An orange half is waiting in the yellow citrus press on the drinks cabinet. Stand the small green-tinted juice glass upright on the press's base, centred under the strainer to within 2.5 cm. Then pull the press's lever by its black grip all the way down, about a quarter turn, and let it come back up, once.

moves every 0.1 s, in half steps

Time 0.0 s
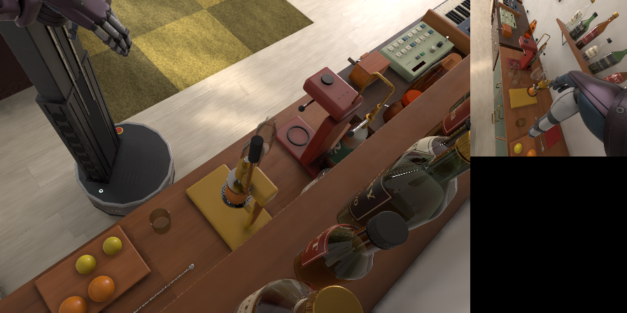C562 R450623368500600500600500491081t513490603i518589604m503590605r489590602l476588586e366605364

R503500502
R503506502
R503518502e500520500
R502536504e500538500
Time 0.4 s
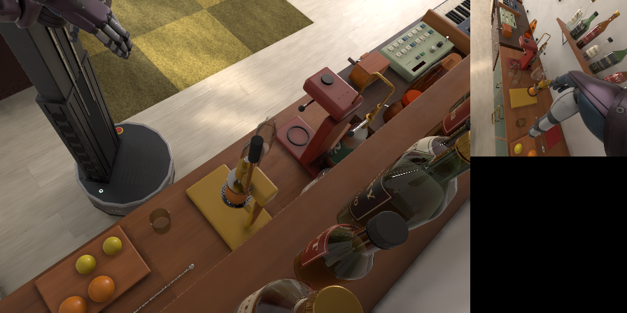C562 R450626368500600500600500491081t513490603i518589604m503590605r489590602l476588586e366606364

R502550504e499550497
R503552502e498550496
R503548502e499546497
R503540502e500542500
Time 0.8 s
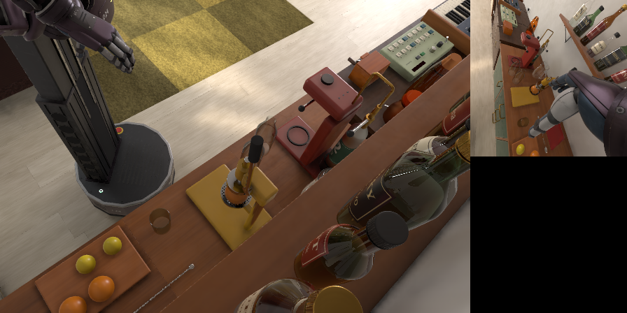C562 R450636368500600500600500491081t513490603i518589604m503590605r489590602l476588586e366616364

R502528504e503536502
hold
hold
hold
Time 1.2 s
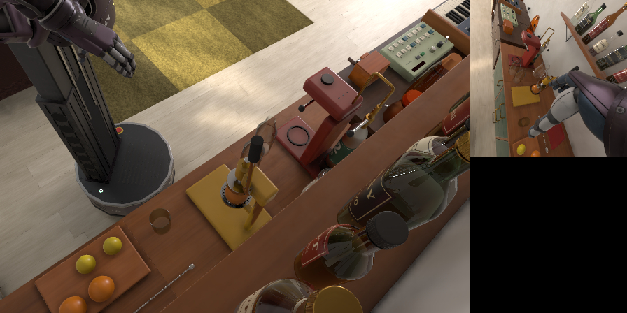C562 R450638368500600500600500491081t513490603i518589604m503590605r489590602l476588586e366620364

hold
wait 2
R506502502
R515504503499500502500e512500489
R527510503499502504500e526496479
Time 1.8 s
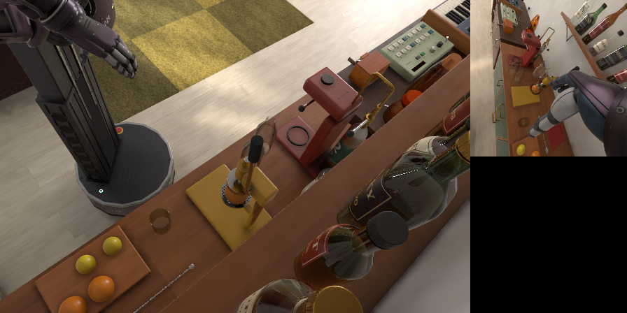C562 R452639368500600500600500491081t513490603i518589604m503590605r489590602l476588586e367620364

R542518502500504507500e542494470
R555526501502504508500e556494463
R567534504502504508500e569500454
R575544507504506508500e580508448
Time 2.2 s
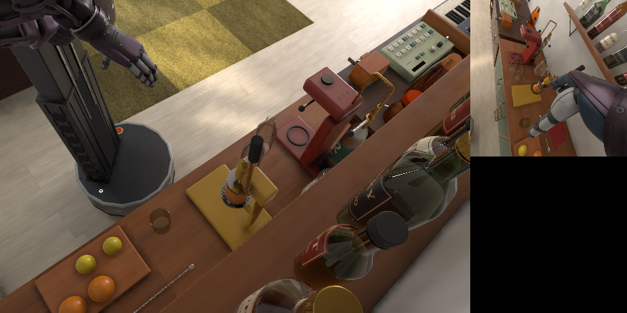C562 R462644369494600501599506488081t513490603i518589604m503590605r489590602l476588586e378619357

R583556509508508506500e590520444
R588568513512510503500e596536442
R590578517516514501500e598554443
R587588517523520498500e593574447
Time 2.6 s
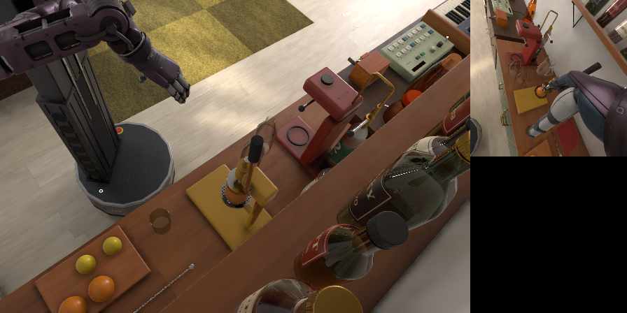C562 R479658371491599511598511481081t513490603i518589604m503590605r489590602l476588586e397624346

R582596518527526496500e584594453
R572602514532532495500e570612460
R561608509535538494500e553624471
R548610503538546494500e533632479
